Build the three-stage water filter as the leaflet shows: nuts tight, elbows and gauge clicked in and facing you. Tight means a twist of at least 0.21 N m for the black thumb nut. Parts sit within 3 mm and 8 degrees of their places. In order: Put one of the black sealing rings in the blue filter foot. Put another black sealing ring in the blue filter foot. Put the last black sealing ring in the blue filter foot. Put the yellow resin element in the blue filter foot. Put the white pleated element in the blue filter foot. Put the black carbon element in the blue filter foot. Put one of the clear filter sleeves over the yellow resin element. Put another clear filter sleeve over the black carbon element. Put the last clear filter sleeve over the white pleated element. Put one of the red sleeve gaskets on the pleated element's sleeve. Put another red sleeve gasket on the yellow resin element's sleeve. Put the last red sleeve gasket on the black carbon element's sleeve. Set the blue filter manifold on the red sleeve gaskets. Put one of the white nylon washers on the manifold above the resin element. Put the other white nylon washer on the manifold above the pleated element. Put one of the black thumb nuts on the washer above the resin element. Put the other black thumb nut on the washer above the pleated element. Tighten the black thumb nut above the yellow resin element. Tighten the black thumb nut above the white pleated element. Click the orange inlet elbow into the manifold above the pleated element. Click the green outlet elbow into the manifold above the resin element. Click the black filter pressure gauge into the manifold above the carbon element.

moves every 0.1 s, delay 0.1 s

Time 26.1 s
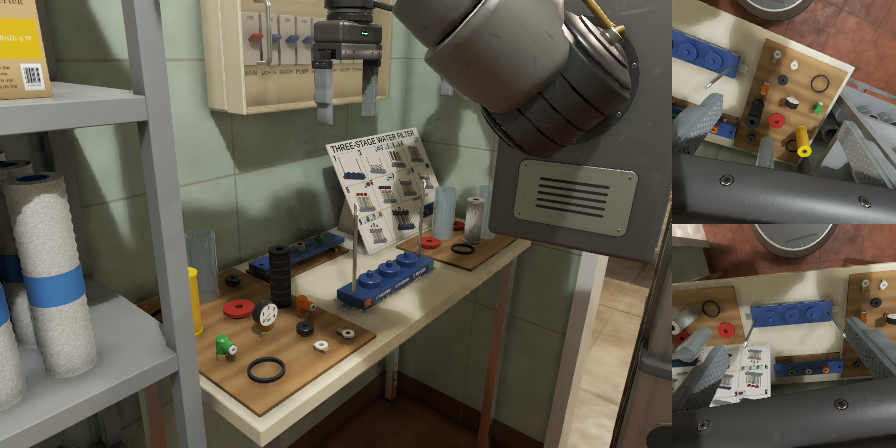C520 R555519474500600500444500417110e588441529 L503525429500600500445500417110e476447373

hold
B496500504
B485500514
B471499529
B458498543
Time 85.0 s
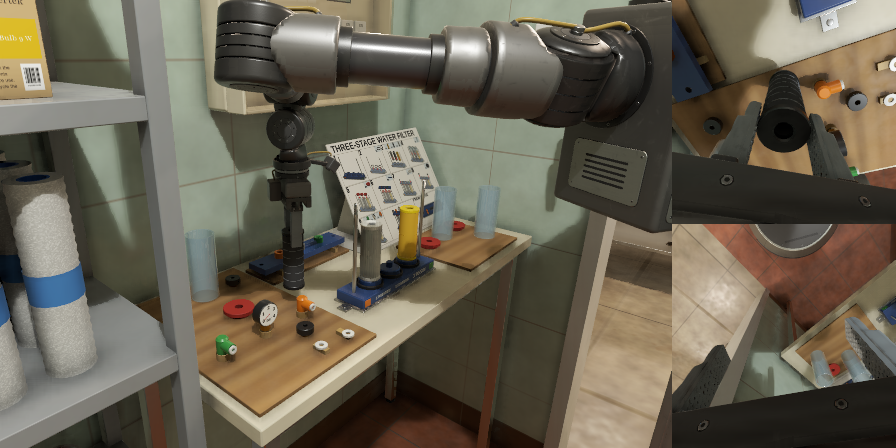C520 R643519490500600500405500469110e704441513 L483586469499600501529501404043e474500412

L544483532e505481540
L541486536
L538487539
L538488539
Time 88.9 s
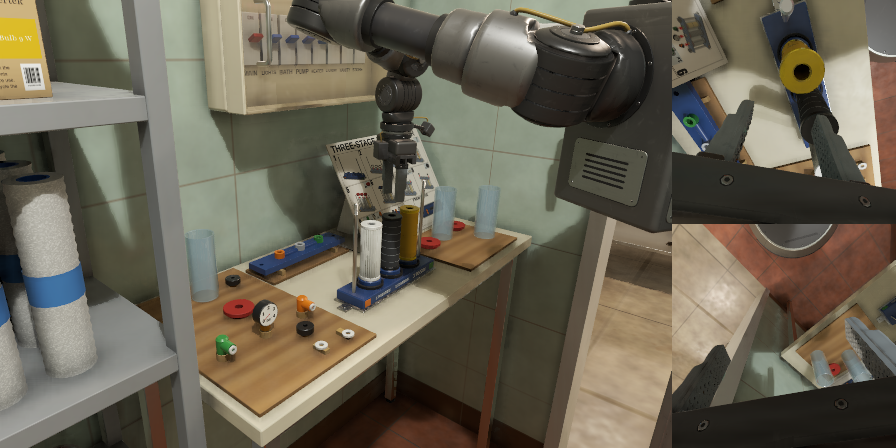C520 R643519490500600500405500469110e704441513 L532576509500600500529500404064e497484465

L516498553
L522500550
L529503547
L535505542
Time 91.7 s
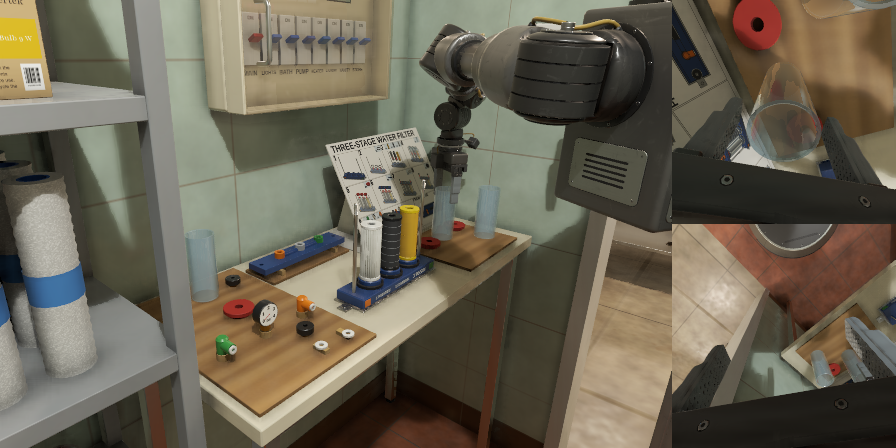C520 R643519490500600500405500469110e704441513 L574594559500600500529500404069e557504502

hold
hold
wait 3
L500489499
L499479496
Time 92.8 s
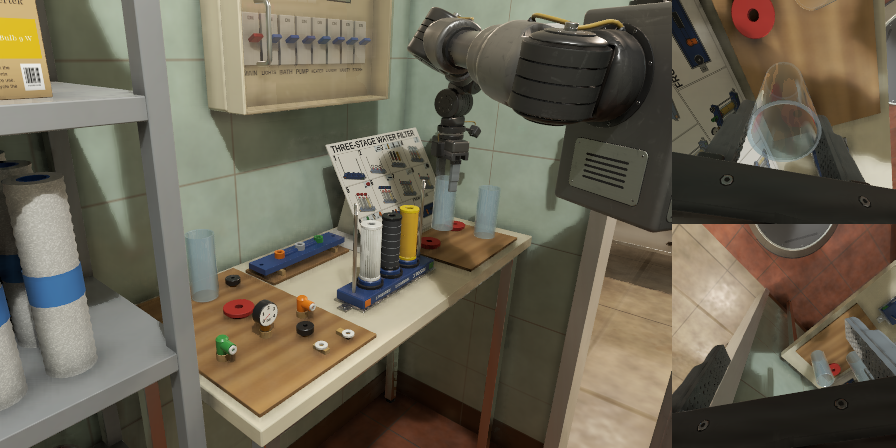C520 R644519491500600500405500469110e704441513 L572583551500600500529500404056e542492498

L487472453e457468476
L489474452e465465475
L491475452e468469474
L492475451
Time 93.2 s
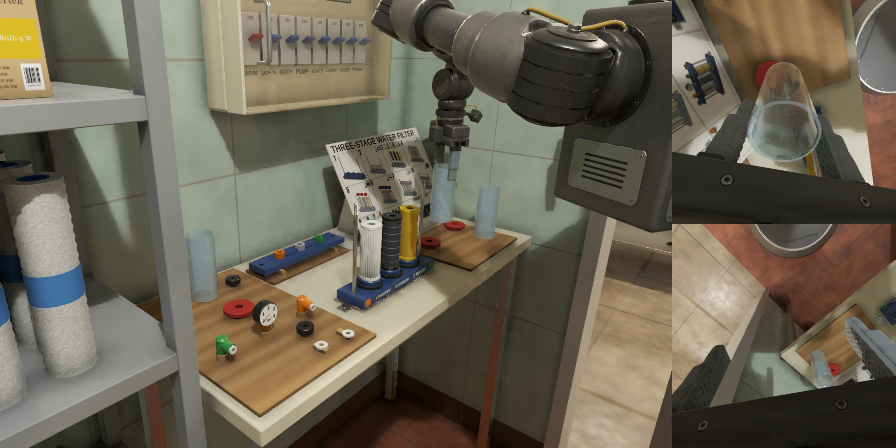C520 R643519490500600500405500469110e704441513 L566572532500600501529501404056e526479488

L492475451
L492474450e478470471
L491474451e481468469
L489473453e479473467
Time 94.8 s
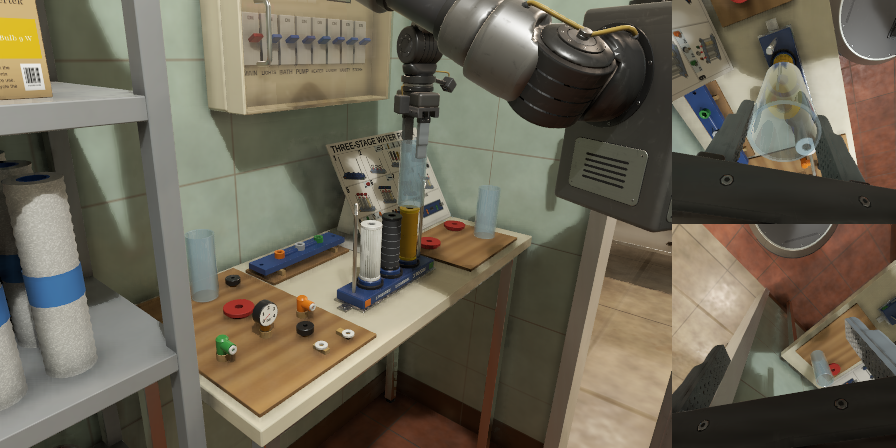C520 R643519490500600500405500469110e704440513 L541554504500600500529500404056e502466461

L501503500
L501506500
L501511499
L500518500
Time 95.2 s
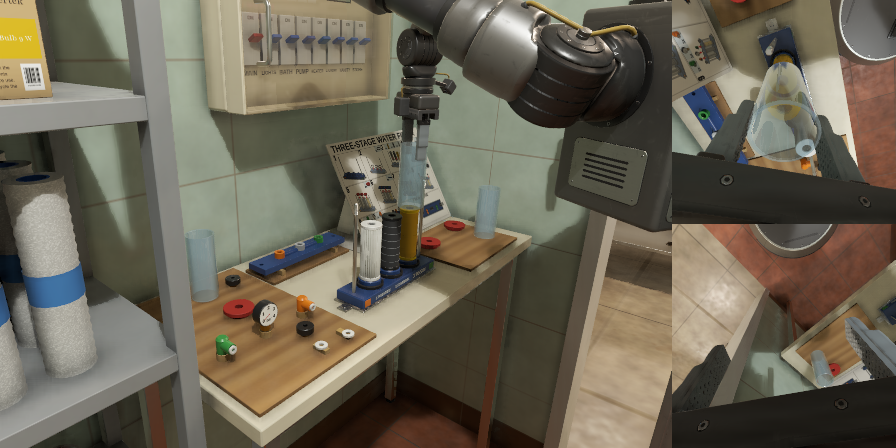C520 R643519490500600500405500469110e704440513 L541555504500600500529500404056e501468462

L500527500
L499535500
L500541500e498524512
L500542500e499525512
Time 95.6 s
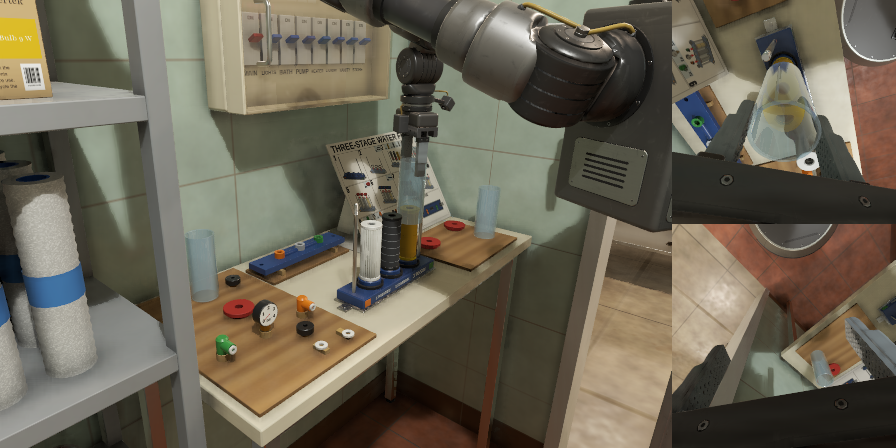C520 R643519490500600500405500469110e704440513 L541567504500600500529500404056e500476466

L500541500e499526512
L500534499e499523509
L500525499
L500516499
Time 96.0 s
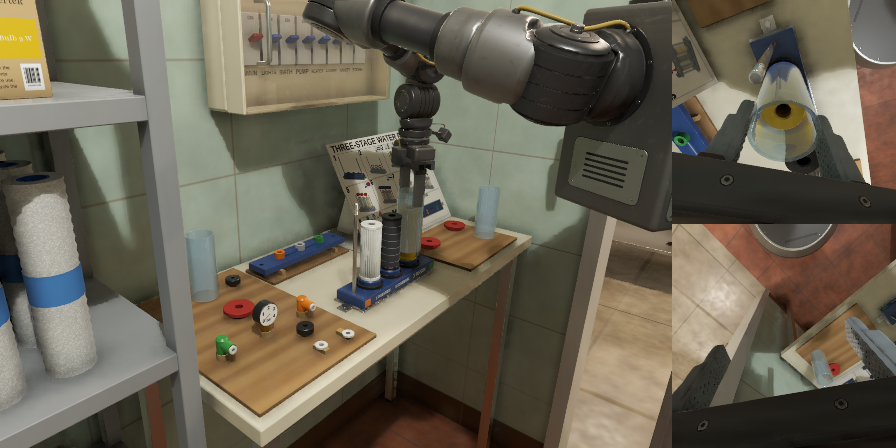C520 R643519491500600500405500469110e704441513 L541583504500600499529500404056e500486470

L501511500
L501509500
hold
hold
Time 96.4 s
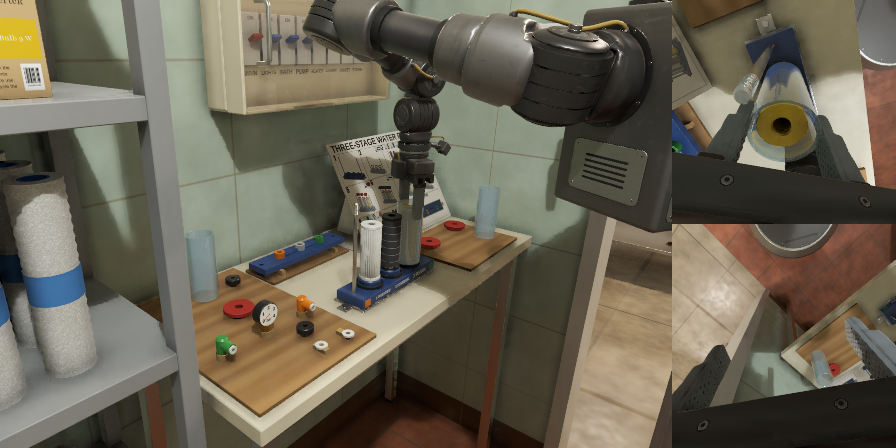C520 R643519490500600500405500469110e704441513 L541588504500600500529500404056e500488471

hold
L500501500500500500514
L500501500500500500512
hold
hold
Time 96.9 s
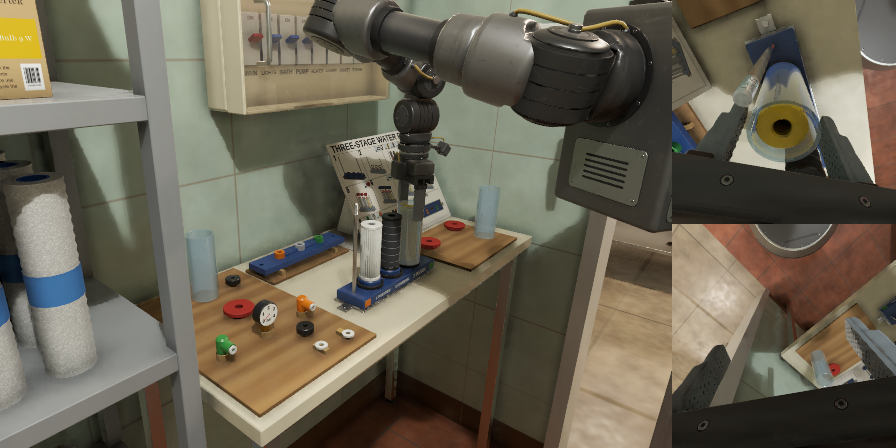C520 R643519490500600500405500469110e704441513 L541588504500600500529500404068e500489471

L500494500
L500484500
L501477500
L502475501
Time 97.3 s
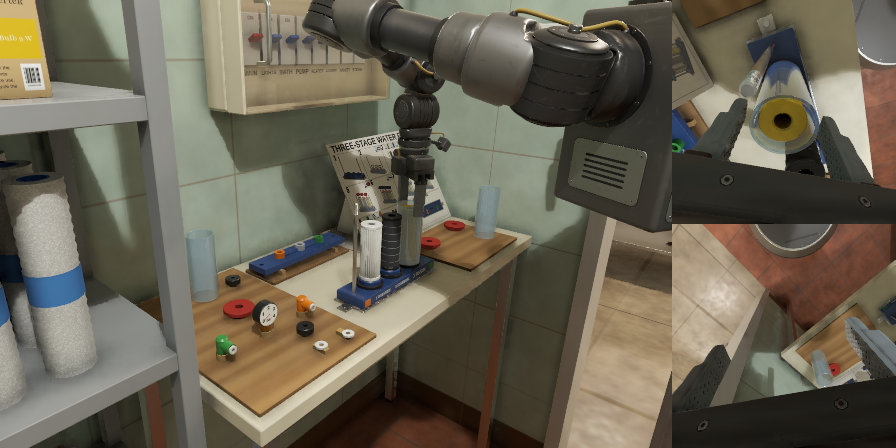C520 R643519490500600500405500469110e704441513 L541583504500600500529500404068e500485469

L509479508500500498500
L520485519501500496500
L531491530502500495508
L538495536502500494500e524499524
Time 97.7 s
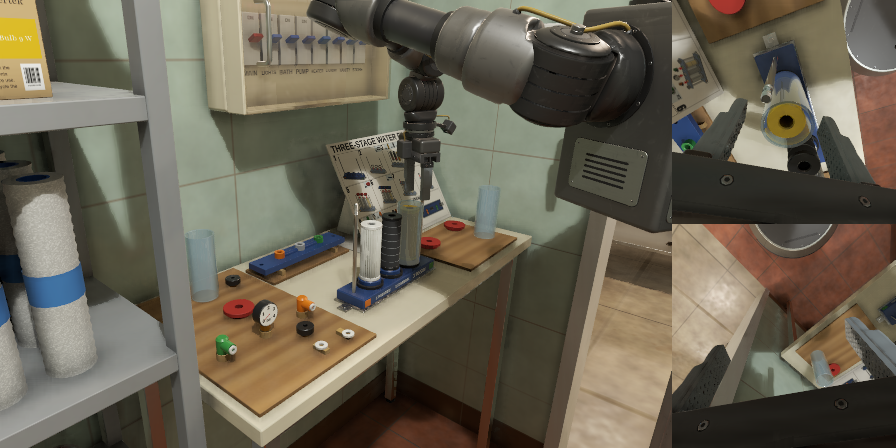C520 R643519490500600500405500469110e704441513 L549576511504600501529500404068e504482472

L541499538502500494500
L541501538502500494500
L541502538502500493500
L540502539503500493500
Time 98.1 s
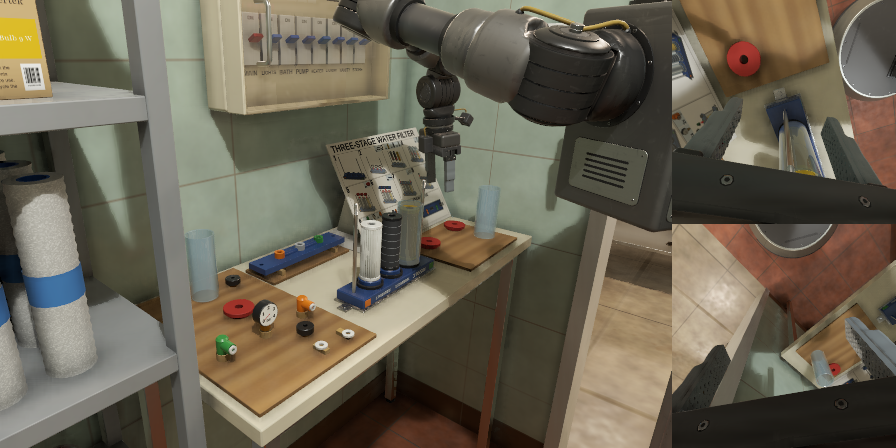C520 R644519490500600500405500469110e704440513 L565576526513599503529499404076e516484483

L541504539503500493500
L540505539503500494500
L540505539503500494500
L540506540503500493500
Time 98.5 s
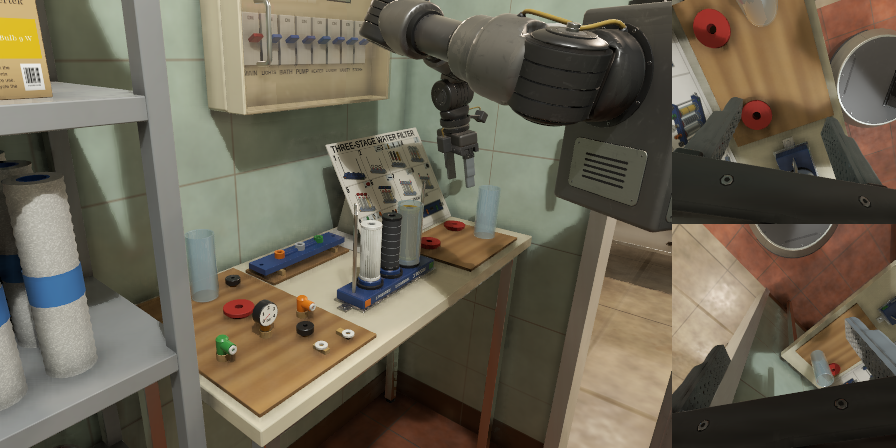C520 R643519490500600500405500469110e704440513 L582578542522597506529500404076e529490492

L539506539503500493500
L537507538503500494500
L532506533502500495500
L524504526502500496500
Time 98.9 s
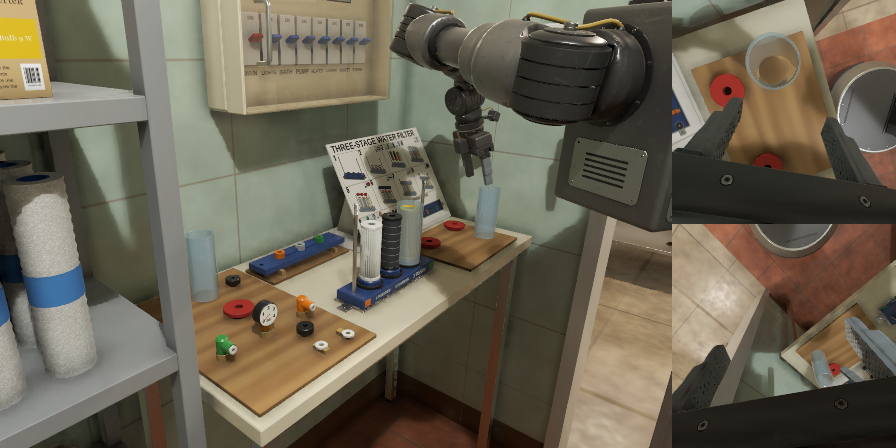C520 R643519490500600500405500469110e704440513 L597580557530595509529499404076e545496499

L514502516
L506501507
hold
hold
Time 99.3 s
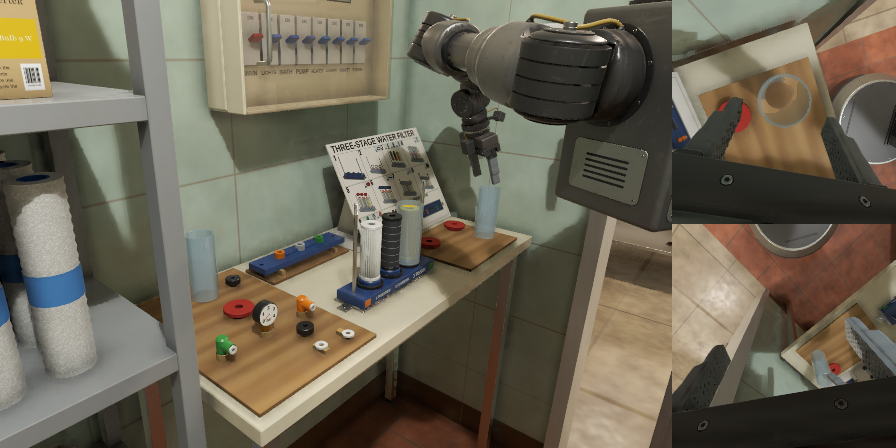C520 R643519490500600500405500469110e704440513 L601581561532594510529500404076e550498501

hold
L503510501
L507519502
L509524502
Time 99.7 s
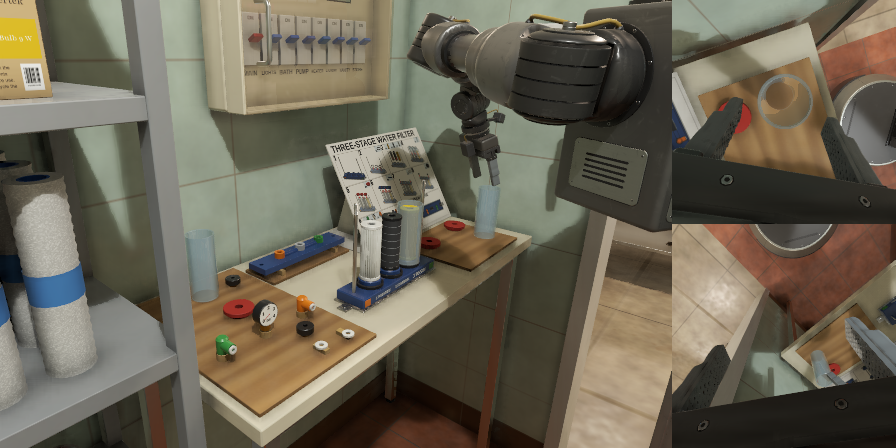C520 R643519490500600500405500469110e704440513 L602585561532594510529500404076e551501501

L507522502
L506520502
L505516502
L504510501
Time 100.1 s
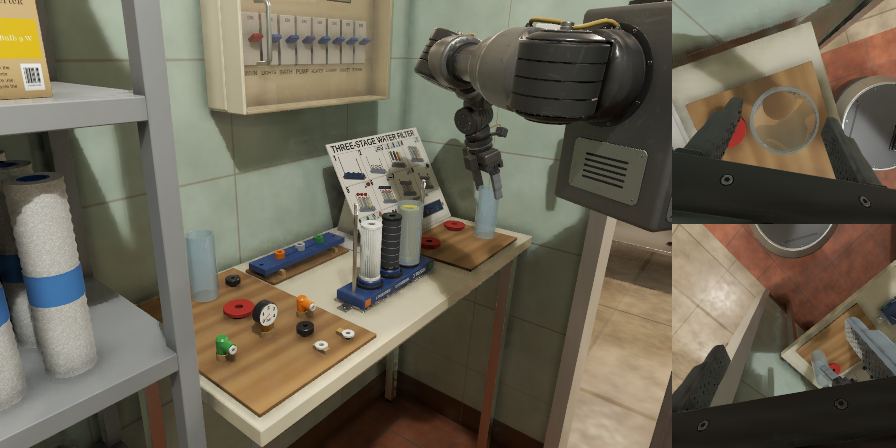C520 R643519490500600500405500469110e704440513 L605593562532594510529500404076e555506502

L502504500
hold
L499499500500500499473
hold
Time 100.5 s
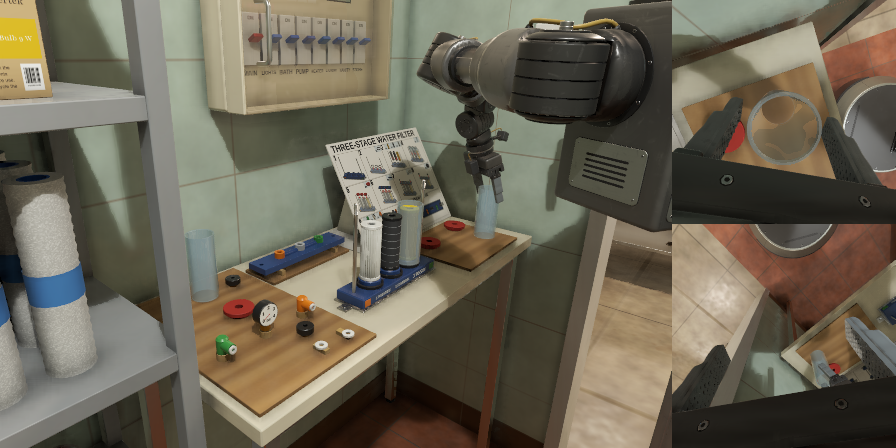C520 R644519490500600500405500469110e704440513 L605594562533594510529500404076e555507502

hold
hold
hold
hold
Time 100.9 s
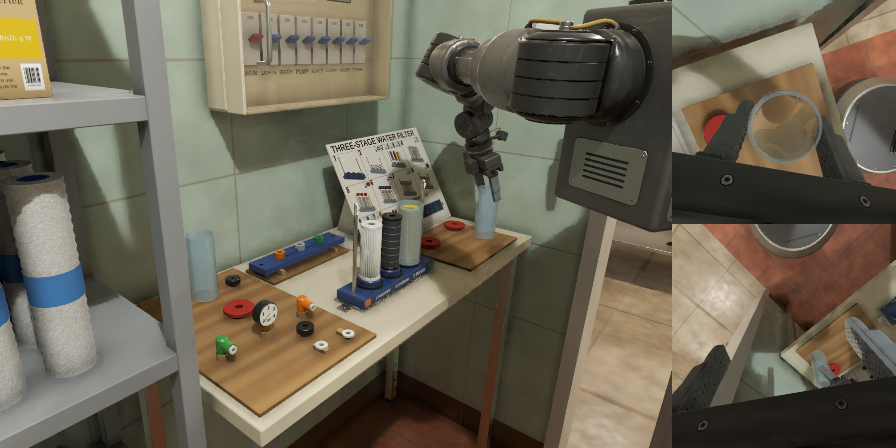C520 R643519490500600500405500469110e704440513 L605594562533594510529500404057e555507502

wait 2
L499491499
L497481497
L487472491
L477469483
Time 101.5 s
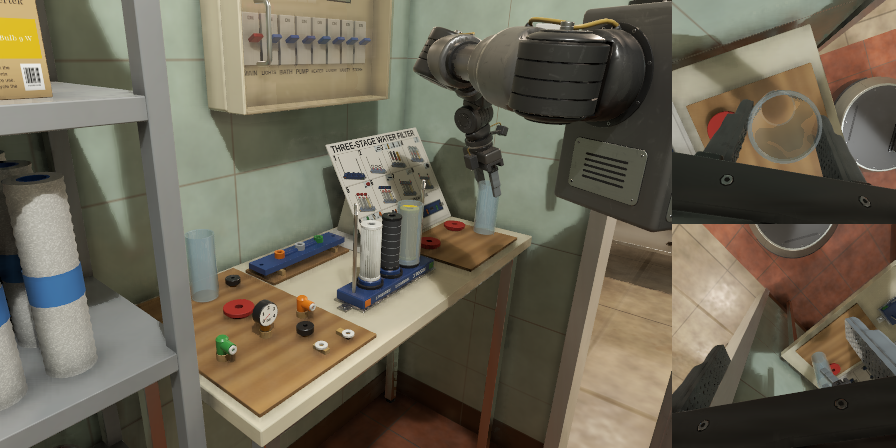C520 R644519491500600500405500469110e704440513 L604588561533594510529500404057e551503501

L468466477
L465466473
L464466472
L465465472
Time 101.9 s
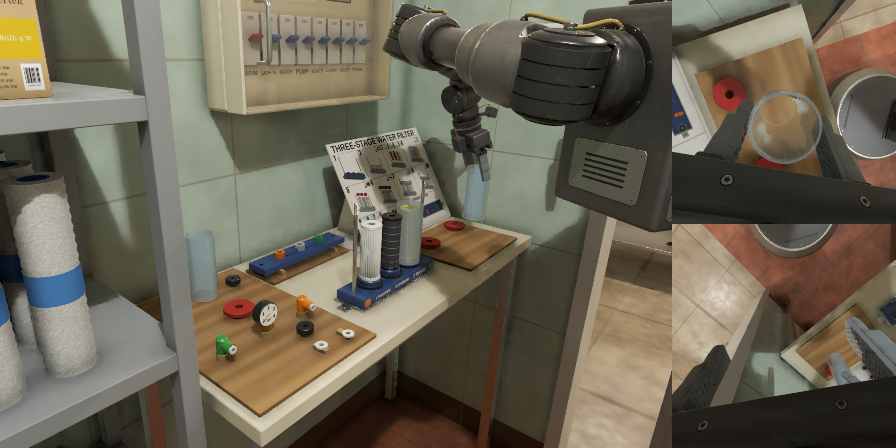C520 R643519490500600500405500469110e704440513 L590574551533594510529500404057e532492494

L466465472
L466464472e465472472
L467463472
L469461472
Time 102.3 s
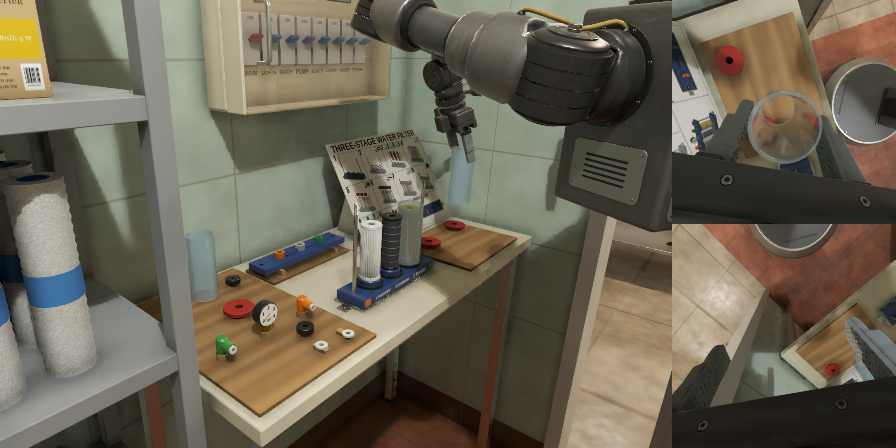C520 R643519491500600500405500469110e704440513 L576560540533594510529500404057e517481483

L472460472
L474460471
L474462469
L472467466
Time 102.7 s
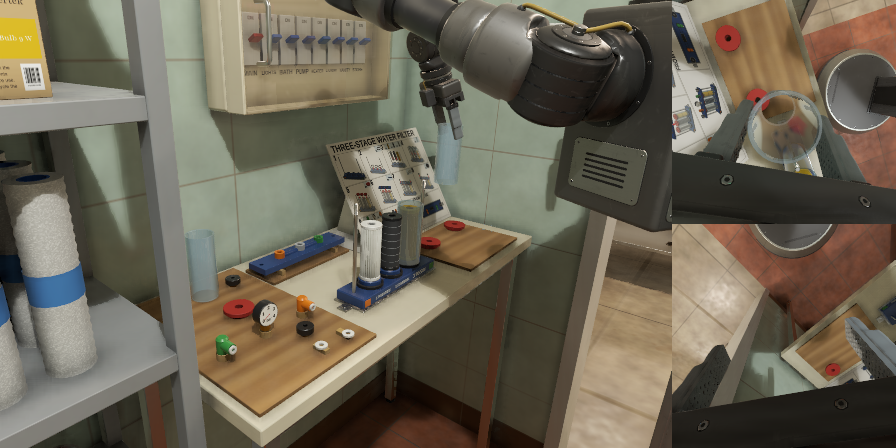C520 R643519490500600500405500469110e704440513 L565544529533594510529500404057e506472470

L469475462
L466484459
L463494458
L462502458e471505454
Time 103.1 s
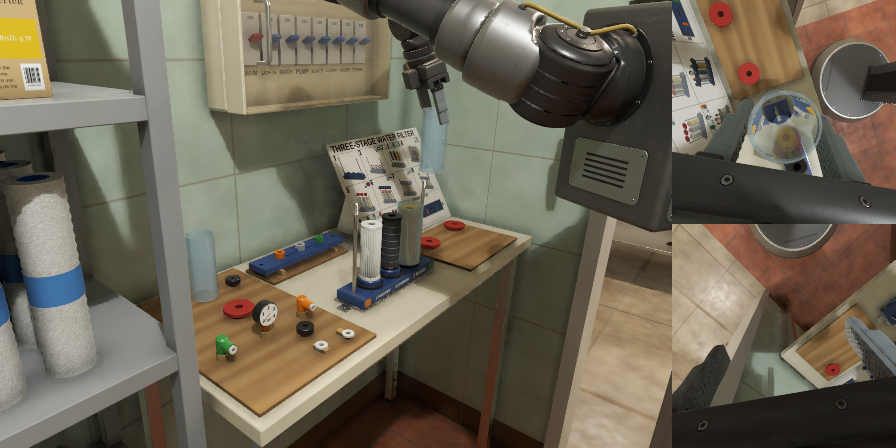C520 R643519490500600500405500469110e704440513 L551537513533594510529501404057e494470453

L463509459
L464515461
L466523464
L470529468
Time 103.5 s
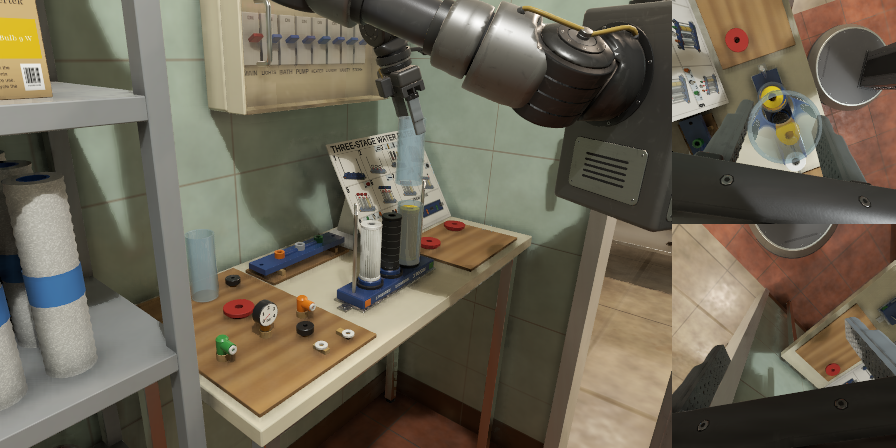C520 R643519490500600500405500469110e704440514 L537543497533594510529500404057e483476435

L480530479
L490526489
L497516497
L500506500
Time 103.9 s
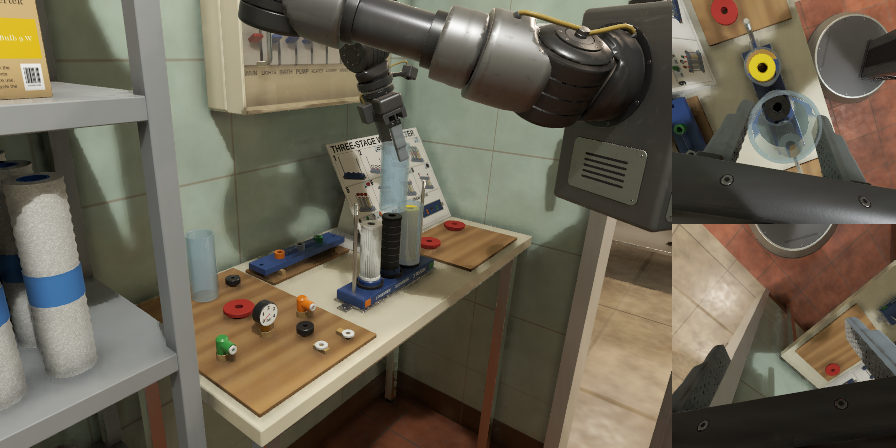C520 R643519490500600500405500469110e704440513 L531553491533594510529500404057e480484429

hold
hold
hold
L500501499
